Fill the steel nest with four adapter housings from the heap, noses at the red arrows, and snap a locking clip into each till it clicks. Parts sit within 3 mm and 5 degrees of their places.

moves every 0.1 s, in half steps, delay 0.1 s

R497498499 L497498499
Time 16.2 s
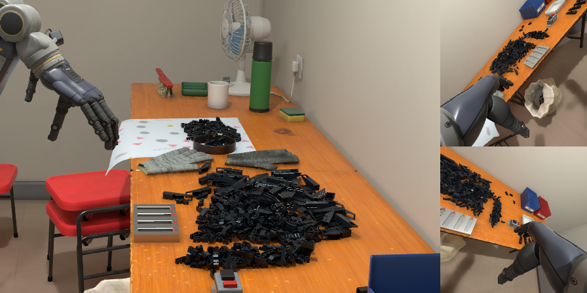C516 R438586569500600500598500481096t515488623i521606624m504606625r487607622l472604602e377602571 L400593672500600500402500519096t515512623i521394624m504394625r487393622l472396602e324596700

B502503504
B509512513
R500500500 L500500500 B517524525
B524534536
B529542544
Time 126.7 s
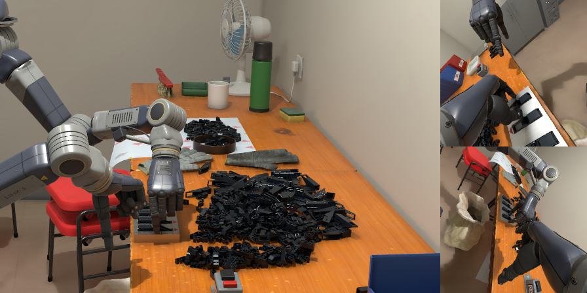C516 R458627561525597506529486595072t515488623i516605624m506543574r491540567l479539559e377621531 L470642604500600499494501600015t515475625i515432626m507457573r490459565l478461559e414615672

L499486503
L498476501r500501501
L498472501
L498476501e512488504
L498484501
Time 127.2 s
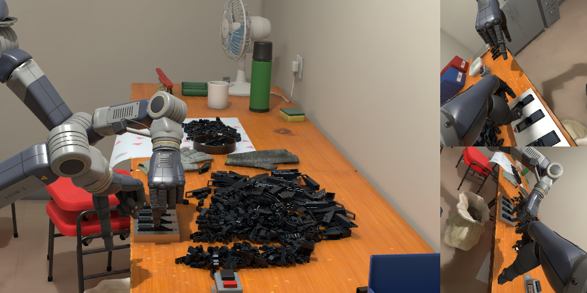C516 R458627561525597507529486595072t515488623i516605624m506543574r491540567l479539559e377621532 L470637604500600499495501600015t515475625i515432626m506457574r490460566l479461560e416614673

L498492501
hold
hold
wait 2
L509498511498496501500t500496499i500504499
L524496520496490500500t500491498i501509498m500500499r500500499l500500499
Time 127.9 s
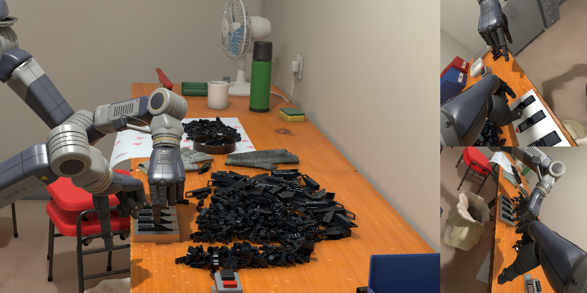C516 R458627561525597507529486595072t515488623i516605624m506543574r491540567l479539559e377621532 L470636604499600499494501600015t515475625i515432626m506457574r490460566l479461560e416613673

L544496534492482498500t500496499i500504499m501500500r500500501l501500500
L561496547488474496500t501494499i501506499m500500499r500500499l500500499
L572498557485470495500t501491498i501509498m500500497r500500497l501500497
L579500560485468495500t501489497i502511497r500500497
L577500556485468495500t499505501i499495501m500500502r500500501l500500501
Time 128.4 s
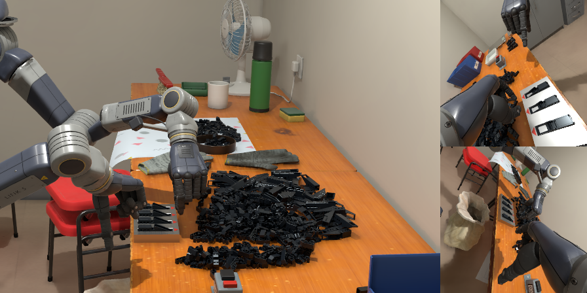C516 R458627561525597506529486595072t515488623i516605624m506543574r491540567l479539559e377621532 L486635615503599489473511596000t516464623i516443623m506457572r490460564l479461557e417613678

L569498552487472494500t499509502m500500502r500500502l500500502
L550498540490478495500m500500502r500500502
L530498526495486496500i499497501m500500501r500500501l500500501
L512498512
L502498503499498498500
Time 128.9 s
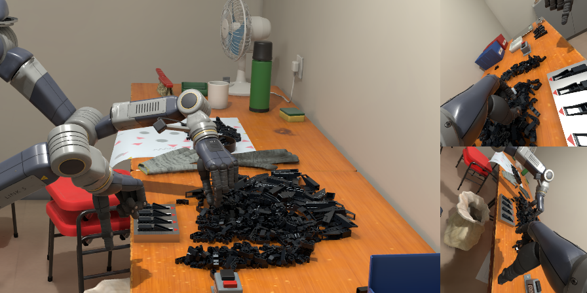C516 R458627561525597506529486595072t515488623i516605624m506543574r491540567l479539559e377621532 L501635625509598482455520587009t515470624i515436625m506457574r490460565l479461559e418612681

hold
hold
hold
hold
L497504502
L495510503
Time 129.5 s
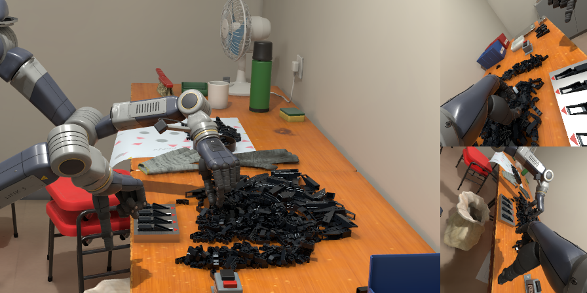C516 R458627561525597507529486595072t515488623i516605624m506543574r491540567l479539559e377621532 L501635625510598481455521587009t515470624i515436625m506457574r490460566l478461559e417613681

L495516503
L496520505
L498518504
L498512504
L497506502
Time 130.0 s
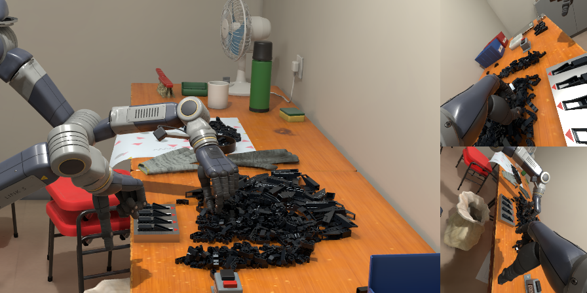C516 R458627561525597506529486595072t515488623i516605624m506543574r491540567l479539559e377621532 L501640625510598481455521587009t515470624i515436625m506457574r490460566l478461559e416614681

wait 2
L498498501
Lt500496500i501504500
Li501505500
Lt500496500i501505500
Lt500496500i500505500
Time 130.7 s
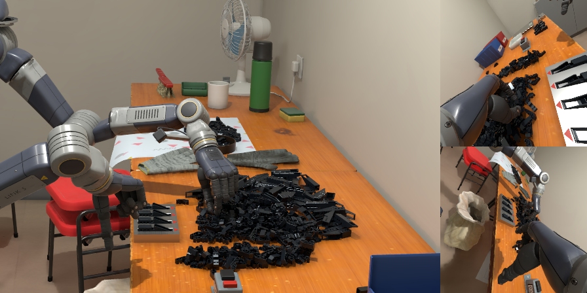C516 R458627561525597506529486595072t515488623i516605624m506543574r491540567l479539559e377621532 L501641625510598481455521587003t515467624i516440626m506457574r490460566l478461559e416614681

hold
Lt500497500
Lt500498500i501503499
Lt500496499i501506498m500500497r500499498l501500498
Lr500500497
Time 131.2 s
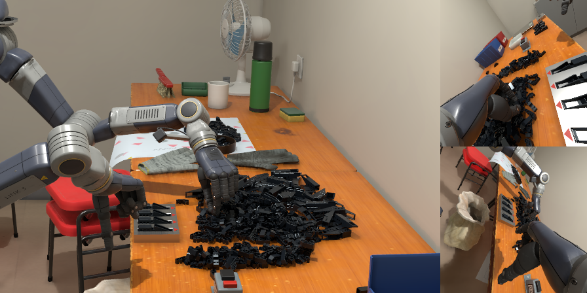C516 R458627561525597506529486595072t515488623i516605624m506543574r491540567l479539559e377621532 L501641625510598481455521587001t515465625i516443626m506457574r490460566l478461559e416614681

L498496501t501494498i501506498m500500497l501500497
L498490501m500500497r500500497
L499480503i501505499m500500497l500499498
L498474504t500495499m500500497r500499498l500499498
L498474504
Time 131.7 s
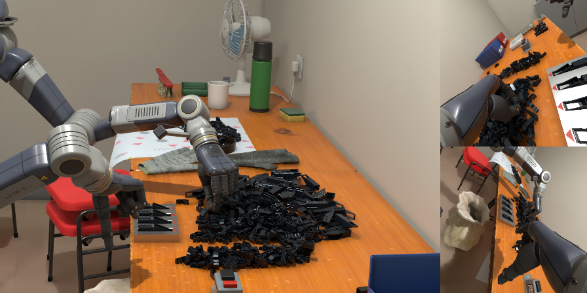C516 R458627561525597507529486595072t515488623i516605624m506543574r491540567l479539559e377621532 L501638626510598481455521587000t515465624i516443626m506456569r490460562l479460556e416614681

L498478504
L499486503
L498494501
hold
hold
hold
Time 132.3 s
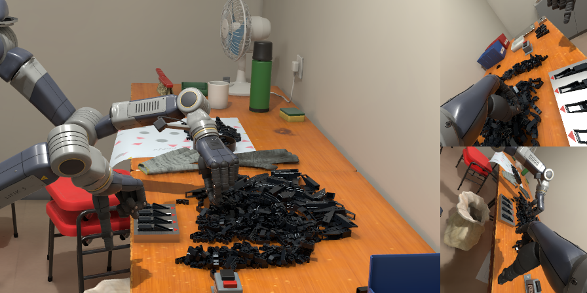C516 R458627561525597507529486595072t515488623i516605624m506543574r491540567l479539559e377621532 L501635626510598481455521587000t515465625i516444626m506456568r490459561l479460555e417613681

L487500506502504503500
L472500508505510509500
L452500513510518517500
L433500520516524523500
L420504523518528526500
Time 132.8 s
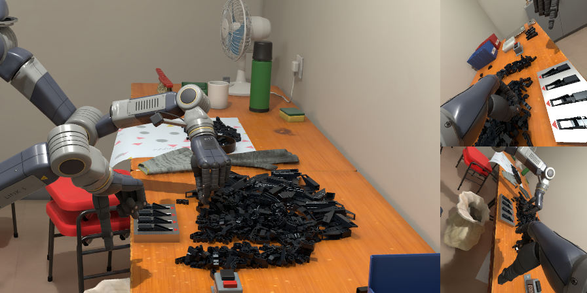C516 R458627561525597507529486595072t515488623i516605624m506543574r491540567l479539559e377621532 L491635629497599489464509593000t515465625i516444626m506456568r490459561l479460555e418612682

L415510522521530527500
L421514520522528524500
L434516519520522521500
L456514513514516515500t501494498m500500499r500499499
L474510507508510509500
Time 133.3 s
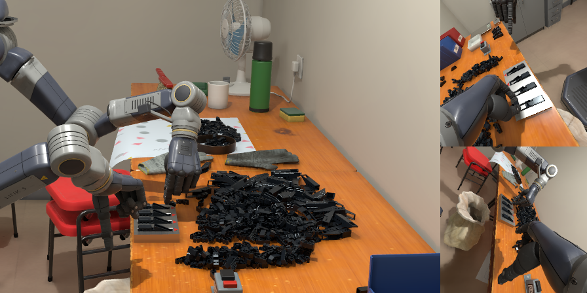C516 R458627561525597507529486595072t515488623i516605624m506543574r491540567l479539559e377621532 L472639634477597509486488598000t515465624i516444626m506456568r490459561l479460555e417613683

L488504503
hold
L498500501
hold
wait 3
L497500502497500499500
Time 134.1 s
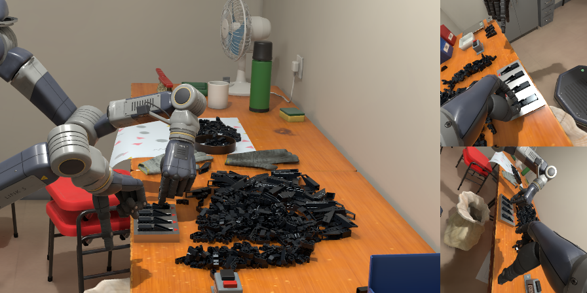C516 R458627561525597506529486595072t515488623i516605624m506543574r491540567l479539559e377621532 L470640635475596511488486598000t515464624i516443626m506456567r490458560l479460555e417613683

L495500503497502499500
L495502503497502499500
L497502502
L498502501496498498500
L498500501492496498500
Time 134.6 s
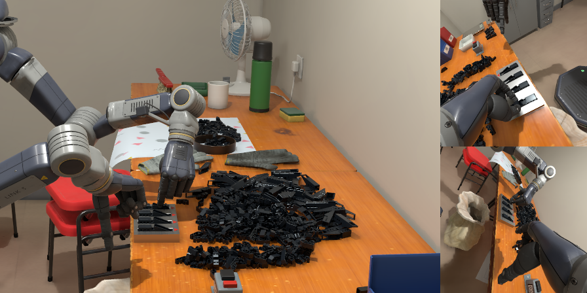C516 R458627561525597507529486595072t515488623i516605624m506543574r491540567l479539559e377621532 L470640635476597508488489599000t515464624i516443626m506456567r490458560l479460555e416614684

L498500504485494498500t502495499
L498500508480492498500
L498500508483492499500
L499500505487494498500
hold
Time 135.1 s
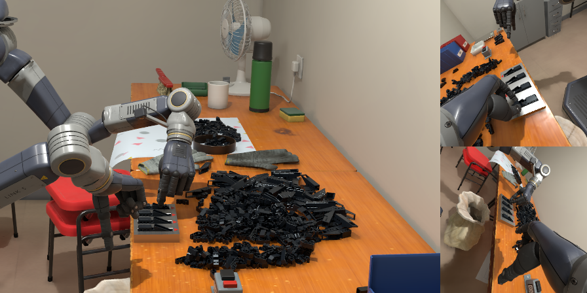C516 R458627561525597506529486595072t515488623i516605624m506543574r491540567l479539559e377621532 L470641635478597493482503598000t516465624i516443626m506456567r490458560l479460555e412618686

hold
hold
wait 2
Lt500497499i500503499
Lt501500500i500501500
Lt500502500i500498500
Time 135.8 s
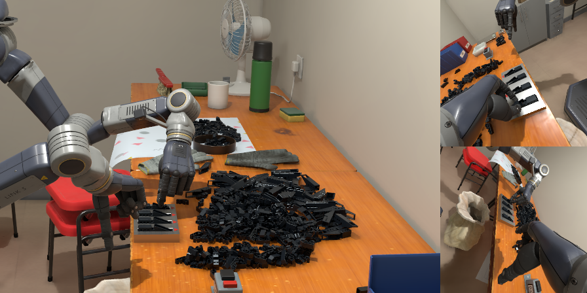C516 R458627561525597506529486595072t515488623i516605624m506543574r491540567l479539559e377621532 L470641635478597492482504598000t516465624i516443626m506456567r490458560l479460555e412618686

Lt500503500i500497500
Lt500504500i500496500
Lt500504500i499494500m500500502r500501502l500500501
Lt499502500m500501503r500500502l500500502
Lm500501504r499500503l500500503
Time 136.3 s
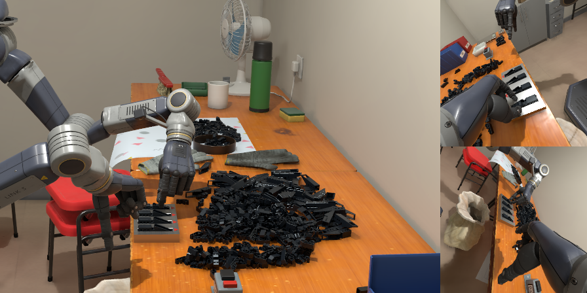C516 R458627561525597506529486595072t515488623i516605624m506543574r491540567l479539559e377621532 L470641635478597492482504598006t516469625i516439626m506456567r490459560l479460555e412618686

Li499499500m500501503r500500502l500500502
Lm500500502r500500502l500500502
L497496502m500500502r500500502
L497492502
L497490507505502492500m500499502l500501501
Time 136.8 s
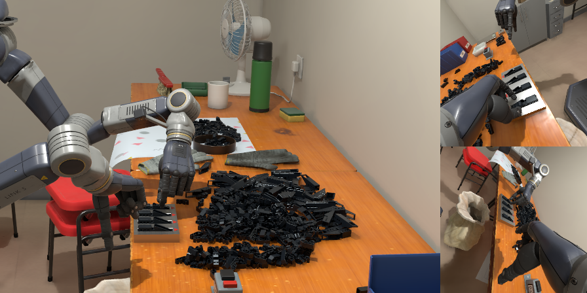C516 R458627561525597506529486595072t515488623i516605624m506543574r491540567l479539559e377621532 L470640635478597492482504598008t515470625i515436626m507458572r490459564l478460558e412618686

L496492512515508482500r500501501
L496496516522510475500
L497498518524510474500r500501501l501500501
L497500514516508481500
L497500507506504491500
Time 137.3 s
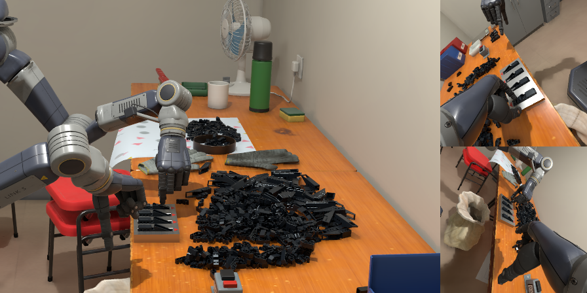C516 R458627561525597507529486595072t515488623i516605624m506543574r491540567l479539559e377621532 L470639639494600507487492599009t515470625i515436626m507457574r490460566l478461559e411619687

hold
hold
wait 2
L499500503
L499504503
L498508501
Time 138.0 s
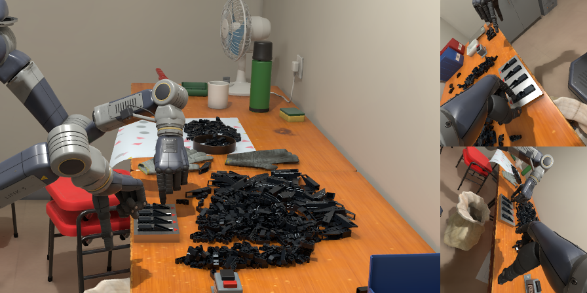C516 R458627561525597506529486595072t515488623i516605624m506543574r491540567l479539559e377621532 L471640640498599510489490599008t515470625i515436626m507457574r490460566l479461560e410620687

L497512502
L497516502
L496520505i500499500
L496522505
L496522505503500501500
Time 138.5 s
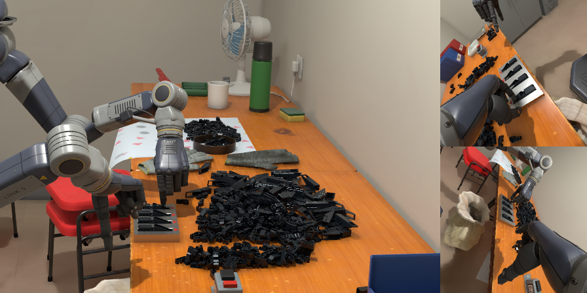C516 R458627560525597507529486595072t515488623i516605624m506543574r491540567l479539559e377621532 L471640639499600509489491599007t515470625i516439625m507457574r490460566l479461560e409620687

Li500497501
L494518506
L494508506i499494502
L493498504
L493488504i499494501
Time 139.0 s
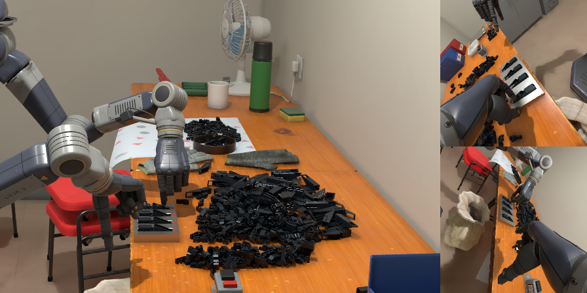C516 R458627561525597507529486595072t515488623i516605624m506543574r491540567l479539559e377621532 L471640640499600509489491599007t515470625i515438625m507457574r490460566l479461560e409620687

L494480501
L496476500i500500499
L498480501i500502500
hold
L498498501i500502500
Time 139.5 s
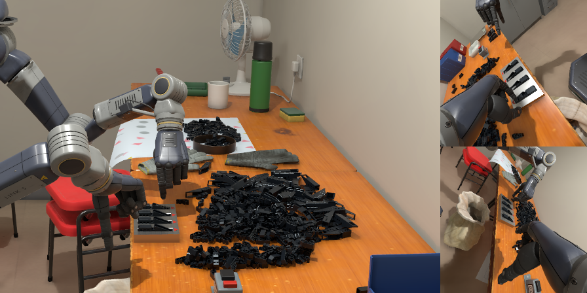C516 R458627561525597506529486595072t515488623i516605624m506543574r491540567l479539559e377621531 L471636640499599510489490599009t515470625i515435626m507457574r490460566l479461560e411619687

hold
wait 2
L509498506499504498500i500499500
L524496513499508494500
L547496523495514489500
L563496530493520485500
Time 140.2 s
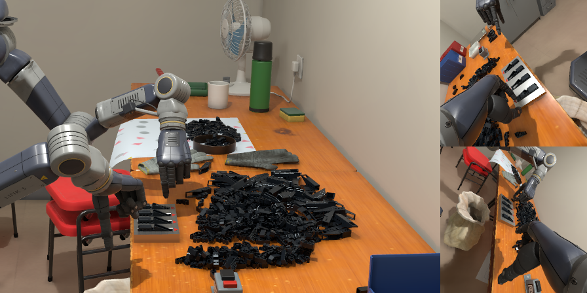C516 R458627561525597507529486595072t515488623i516605624m506543574r491540567l479539559e377621532 L475636641502600510493491599009t515470625i515436625m507457574r490460566l479461560e414616688

L574498537492524484500
L582498539492524479500
L579498536490524480500
L568498531491522485500
L551498523493516488500
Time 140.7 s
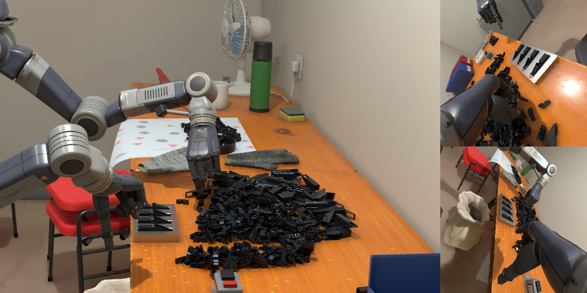C516 R458627561525597506529486595072t515488623i516605624m506543574r491540567l479539559e377621532 L496636650519598499514498599009t515470625i515436625m507457574r490460566l479461560e424603691

L532498513496510490500
L513498506499506494500
L502498503
hold
hold
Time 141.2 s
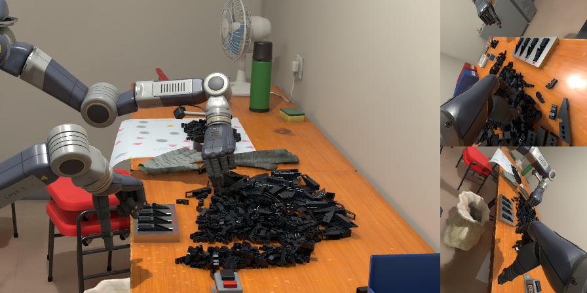C516 R458627561525597507529486595072t515488623i516605624m506543574r491540567l479539559e377621532 L503636653524597495521500598009t515470625i515436625m507457574r490460566l479461560e427599690

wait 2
L498504501498500501500
L498510501496500500500
L497516499496498500500
L496520500497498502500
L497516502
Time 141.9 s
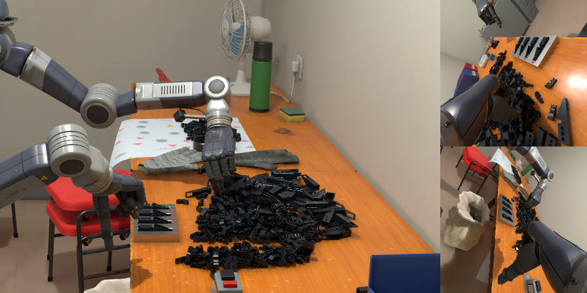C516 R458627561525597506529486595072t515488623i516605624m506543574r491540567l479539559e377621532 L503639653523597493520502598009t515470625i515436625m507457574r490460566l479461560e426600690

L498510501
L497506499
hold
hold
hold
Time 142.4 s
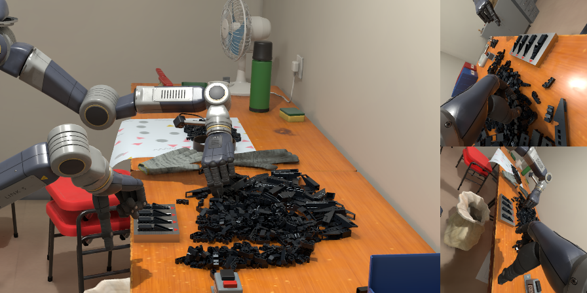C516 R458627561525597506529486595072t515488623i516605624m506543574r491540567l479539559e377621532 L503641652522597493520503598009t515470625i515436625m507457574r490460566l479461560e426600690

hold
Lt500495500i501504500
Li501505500
Lt499495500i500505500
Lt500495500i500505500
Lt500496499i500503499l500500499
Lt501494498i501505498m500500497r500500497l500500497
